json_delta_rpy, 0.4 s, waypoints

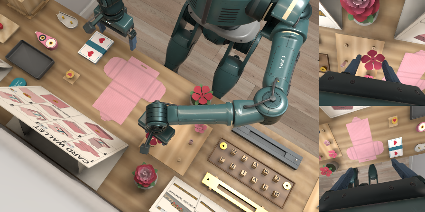R 367 -198 251, 0 0 -100, 0 -100 0, 110. L 532 65 94, 0 0 -100, -6 -100 0, 60. Base. Camera 769 217 1120, -30 -19 -94, -56 83 2

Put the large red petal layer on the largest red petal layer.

{"right": {"position": {"x": -0.1, "y": 0.0, "z": 0.1}}, "left": {"position": {"x": -69.3, "y": 17.0, "z": 48.2}, "rotation": {"roll": 0.4, "pitch": 0.1, "yaw": -6.2}, "grip": 0.54}, "base": {"forward": -0.1, "left": 0.3, "turn_left": 0.0}}
